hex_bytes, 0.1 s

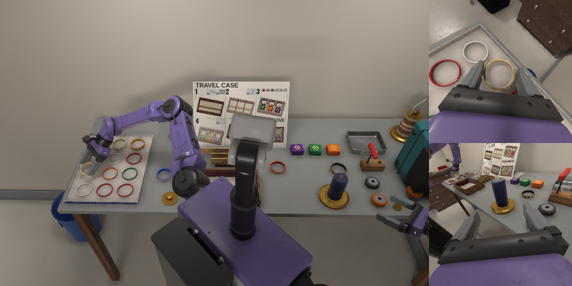R 576 981 641, -69 21 69, 71 0 71, 94. L -560 1047 903, -58 68 -45, -62 -1 78, 69. Base. Camera 1858, -2 71 70, 100 2 0

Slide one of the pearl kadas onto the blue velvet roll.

8008008008008008000008518027B48008008004A6800800800
